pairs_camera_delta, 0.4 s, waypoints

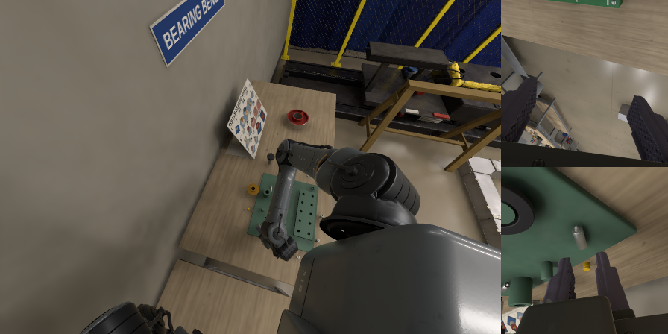R 56 292 799, -34 1 94, -80 52 -30, 25. L -114 453 346, 33 86 38, 52 -51 69, 94. Base. Head -66 60. Camera 1764, 0 -50 -87

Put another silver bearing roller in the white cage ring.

R: position x=+0 y=+14 z=+30 rotation rx=+0.0 ry=+0.1 rz=-0.1 | L: position x=+0 y=+0 z=+0 | base forward=+0 left=+0 turn_left=+0.0 | head pan=+0.1 tilt=+0.0
